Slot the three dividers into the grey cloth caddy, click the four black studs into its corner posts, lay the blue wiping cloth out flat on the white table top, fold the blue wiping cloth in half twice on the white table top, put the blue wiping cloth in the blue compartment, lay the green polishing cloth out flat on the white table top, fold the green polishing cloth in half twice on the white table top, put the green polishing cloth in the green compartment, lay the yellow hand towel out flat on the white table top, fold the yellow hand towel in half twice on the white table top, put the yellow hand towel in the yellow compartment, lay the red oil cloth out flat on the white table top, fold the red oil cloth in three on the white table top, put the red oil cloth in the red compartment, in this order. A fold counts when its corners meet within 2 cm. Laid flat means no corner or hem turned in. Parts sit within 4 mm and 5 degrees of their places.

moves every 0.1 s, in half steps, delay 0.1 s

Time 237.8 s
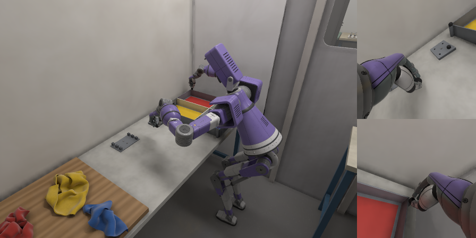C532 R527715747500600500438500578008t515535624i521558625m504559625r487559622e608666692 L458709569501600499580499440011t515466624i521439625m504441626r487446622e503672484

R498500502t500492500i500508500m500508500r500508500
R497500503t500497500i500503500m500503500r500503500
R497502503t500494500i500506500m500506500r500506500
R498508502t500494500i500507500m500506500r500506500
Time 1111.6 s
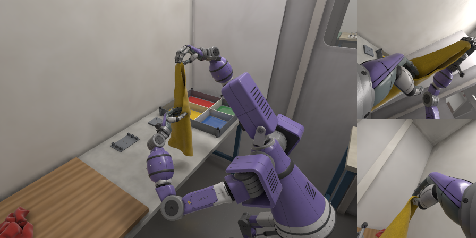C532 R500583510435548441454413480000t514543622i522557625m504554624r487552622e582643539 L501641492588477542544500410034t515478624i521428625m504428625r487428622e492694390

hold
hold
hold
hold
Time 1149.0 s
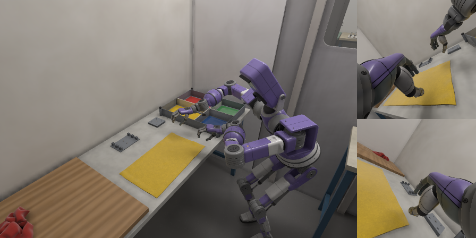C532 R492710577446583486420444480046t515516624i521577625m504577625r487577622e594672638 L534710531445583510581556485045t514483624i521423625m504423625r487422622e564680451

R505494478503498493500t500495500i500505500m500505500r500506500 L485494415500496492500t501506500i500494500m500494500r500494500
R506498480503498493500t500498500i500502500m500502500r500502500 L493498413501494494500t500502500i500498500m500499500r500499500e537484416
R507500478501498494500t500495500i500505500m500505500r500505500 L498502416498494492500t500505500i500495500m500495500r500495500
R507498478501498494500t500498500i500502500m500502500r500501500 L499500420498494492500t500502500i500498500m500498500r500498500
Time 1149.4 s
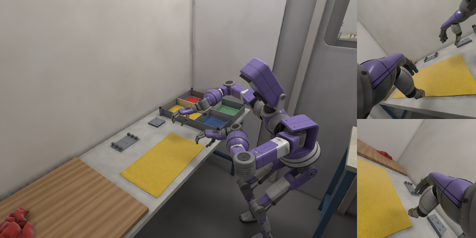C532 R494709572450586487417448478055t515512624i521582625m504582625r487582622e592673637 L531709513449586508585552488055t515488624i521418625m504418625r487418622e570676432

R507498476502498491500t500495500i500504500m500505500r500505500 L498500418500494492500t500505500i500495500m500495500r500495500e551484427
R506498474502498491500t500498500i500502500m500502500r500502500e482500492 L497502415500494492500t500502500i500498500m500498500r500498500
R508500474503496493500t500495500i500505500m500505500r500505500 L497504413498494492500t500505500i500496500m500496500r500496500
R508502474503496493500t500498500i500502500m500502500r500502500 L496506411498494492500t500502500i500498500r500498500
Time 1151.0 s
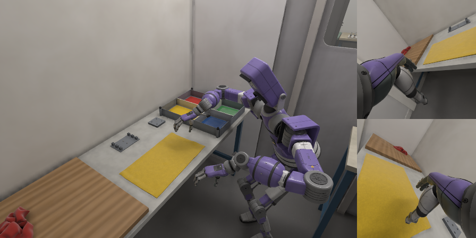C532 R502709550471595490410469469088t515495624i522598625m504598625r487598622e577678628 L529712437469595500595531503088t515505624i521402625m504402625r487401622e626668392

L497498476
R500500498500500498500
L500500500
hold
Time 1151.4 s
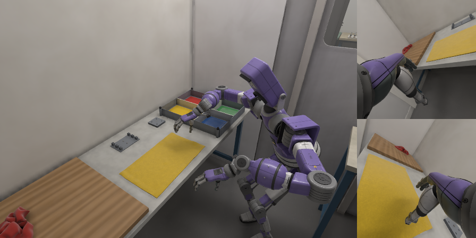C532 R503710549472596490410471468090t515494624i522599625m504599625r487600622e576678627 L529712433470595499595530504089t515505625i521401625m504401625r487401622e629667392

hold
B500502499
B500504496
B501507493
B501510490
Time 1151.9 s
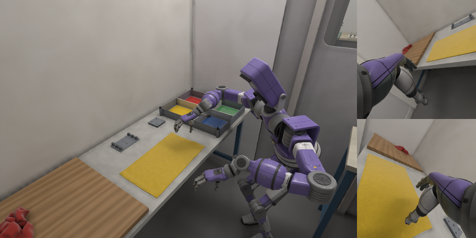C532 R503709549472596490410471469090t515494624i522599625m504599625r487600622e577678627 L528712432470595499595530503089t515505625i521401625m504401625r487401622e629667391

R500500500 B501513487
B501515485
B502518482
B502520480
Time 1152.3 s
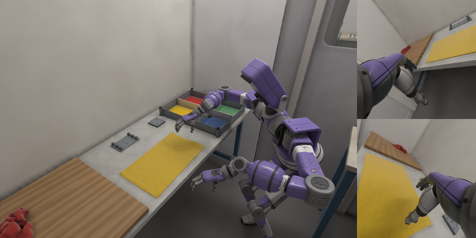C532 R505709549472596491408471473090t515494624i522599625m504599625r487600622e581678624 L525712432470595500595530499089t515505625i521401625m504401625r487401622e624667387

B503523476
B503525474
B503527473
B503530471
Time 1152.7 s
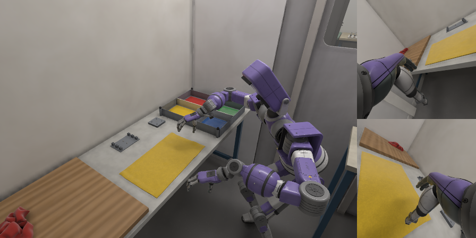C532 R508709550471596493407471480090t515494624i522599625m504599625r487600622e589678619 L520712431470595503595530492089t515505625i521401625m504401625r487401622e616667379

B503531469
B503533467
B504534465
B504535464
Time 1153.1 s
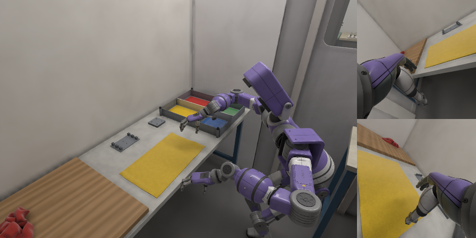C532 R513709549471596496405470489090t515494624i522599625m504599625r487600622e600678611 L513712430470595505594530483089t515505625i521401625m504401625r487401622e603667369

B504537462
B504537463
B505538461
B505539460
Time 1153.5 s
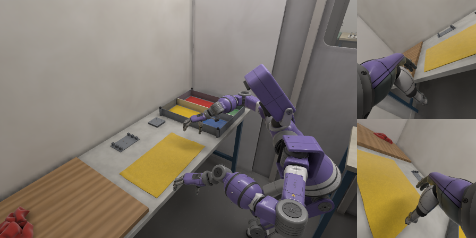C532 R518709548470596500404470500090t515494624i522599625m504599625r487600622e611678600 L504712430471595509591530472089t515505625i521401625m504401625r487401622e588667359

B504539461
B504540460
B505540460
B505540460
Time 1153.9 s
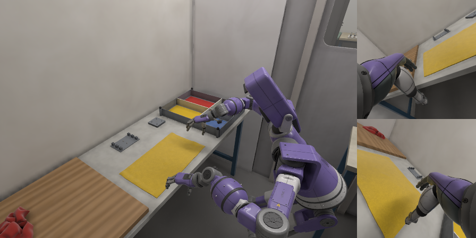C532 R523709547471596503405470511090t515494624i522599625m504599625r487600622e622678587 L495712431473595512587530461089t515505625i521401625m504401625r487401622e570667351

B504538461
B504538461
B504537463
B504536464
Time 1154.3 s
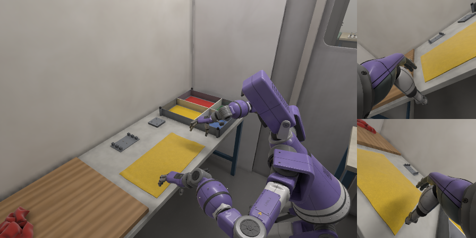C532 R528709545471596507407470523090t515494624i522599625m504599625r487600622e631678572 L486712433474595515582530451089t515505625i521401625m504401625r487401622e551667344

B504534466
B504532468
B504531469
B503530469
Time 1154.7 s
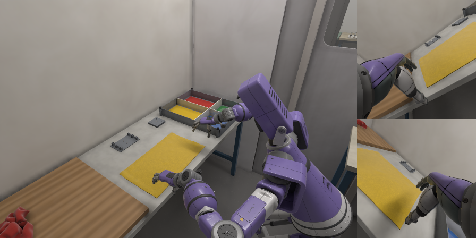C532 R532709542472596510410470532090t515494624i522599625m504599625r487600622e637678559 L479712435476595518577530443089t515505625i521401625m504401625r487401622e533667341

B503528471
B502525475
B502523477
B502521479
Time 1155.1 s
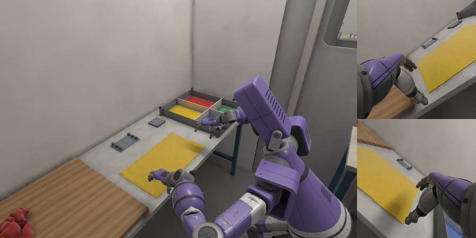C532 R535709540473596512413471540090t515494624i522599625m504599625r487600622e642678547 L473712438478595520572530437089t515505625i521401625m504401625r487401622e519667339

B502519481
B502516484
B501513486
B501510490
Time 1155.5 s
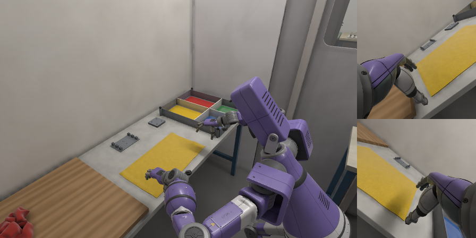C532 R537709539474596513415471544090t515494624i522599625m504599625r487600622e644678539 L469712440479595521568530433089t515505625i521401625m504401625r487401622e509667339

B501507493
B500504496
hold
hold
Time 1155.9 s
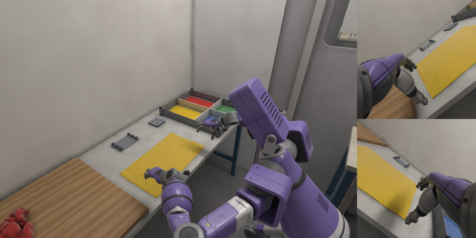C532 R538710538474596514416471546090t515494624i522599625m504599625r487600622e645678536 L468712441479595522567530432089t515505625i521401625m504401625r487401622e505667339

hold
hold
hold
hold
R502516498500500498500e498512500 L504514501498500498500e497512503
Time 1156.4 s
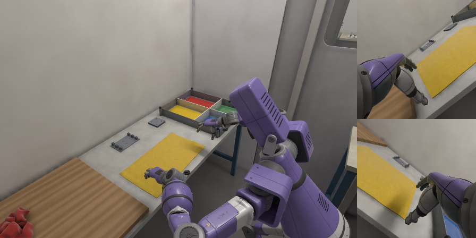C532 R538709538474596514416471546090t515494624i522599625m504599625r487600622e645678536 L468712441479595522567530432089t515505625i521401625m504401625r487401622e506667339

R502534498497500495500 L509530504495500495500
R502554498496500491500 L513548505492500493500
R502568502495500489500 L514558507492500492500
R504576501493498489500 L520568506490500490500
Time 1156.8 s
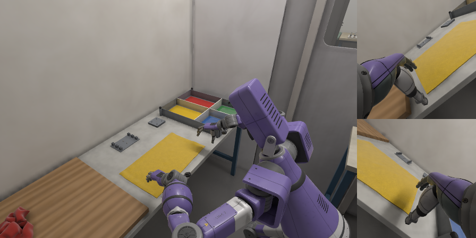C532 R538718538479597512415476546090t515494624i522599625m504599625r487600622e644681536 L471720441483597517568525431089t515505625i521401625m504401625r487401622e504670340

R504572501493498489500 L520566506490498492500
R506562501496500491500 L517560504492498493500
R506548499497500495500 L511550504495500495500
R503534495 L504536501
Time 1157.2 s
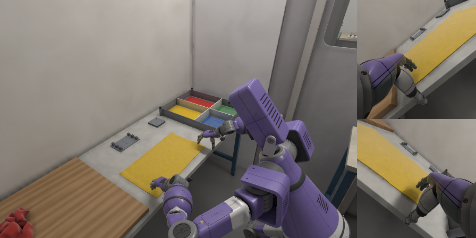C532 R540733538486599508413484547090t515494624i522599625m504599625r487600622e643686535 L475733442488599511569516430089t515505625i521401625m504401625r487401622e502674345

R501526496 L502528500
R501522496 L502522500e497500505
R507520492 L506518499
R517510486 L514508491
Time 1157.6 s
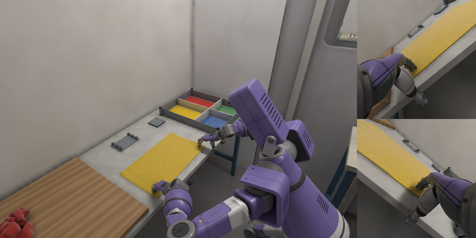C532 R540739537486599507413485547090t515494624i522599625m504599625r487600622e643688535 L475739442489599511569515430089t515505625i521401625m504401625r487401622e501675347

R528504479 L525504482
R534504476i499500500 L528504477
R536502476e526482498 L528504477
R538504475m500498500 L528504479m500502501
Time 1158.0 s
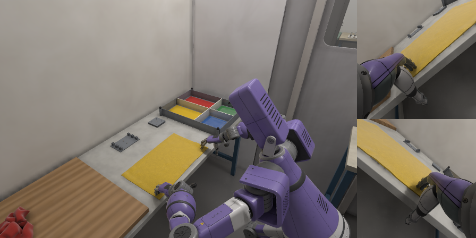C532 R546739532486599508413484546091t515494624i521600625m504601625r487600622e647687534 L480739439488599511569516430091t515505625i521400625m504399625r487401622e503675343

R538504475 L528504477i500502501
R538504475i500499500 L530504477m500503501
R536500478i500498501m500497501 L530502477i500503501m500504500
R531500481 L522502481
